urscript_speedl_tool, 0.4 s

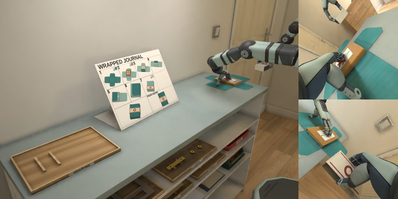R 746 420 1508, 0 100 0, -67 0 74, 45, tips 13 9 105, 18 71 105, 3 62 105, -10 65 102. L 484 529 1464, 11 99 9, -77 15 -63, 81, tips 12 29 91, 18 -107 93, 3 -108 93, -11 -108 90. Base. Camera 1397, 0 40 91, 100 0 0

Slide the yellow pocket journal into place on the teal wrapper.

speedl(in_tool([0.000, 0.000, 0.000, 0.00, 0.00, 0.00]), a=5) # right
rq_move(161) # right
set_thumb([-0.004, 0.000, -0.002]) # right
set_index([-0.003, 0.000, 0.000]) # right
set_middle([0.000, 0.000, 0.000]) # right
set_ring([0.000, 0.000, 0.000]) # right
speedl(in_tool([0.026, -0.013, 0.002, 0.00, 0.00, 0.00]), a=5) # left
rq_move(0) # left
set_thumb([0.000, 0.000, 0.000]) # left
set_index([0.000, 0.000, 0.000]) # left
set_middle([0.000, 0.004, 0.000]) # left
set_ring([0.000, 0.000, 0.000]) # left
set_base([0.000, 0.000, 0.000])
